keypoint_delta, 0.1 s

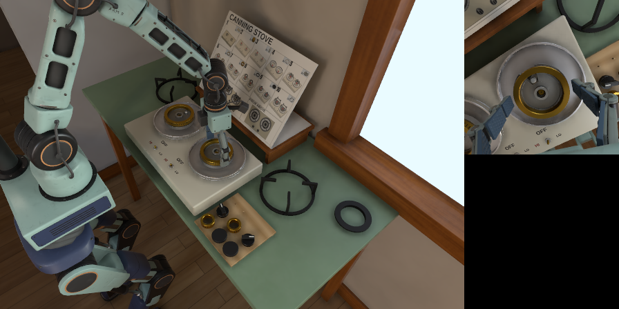R -42 791 721, 0 100 0, 39 0 -92, 116. Base. Camera 895, 1 75 66, 100 -1 0

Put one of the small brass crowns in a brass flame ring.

R502482490517500464483500536 B500500500
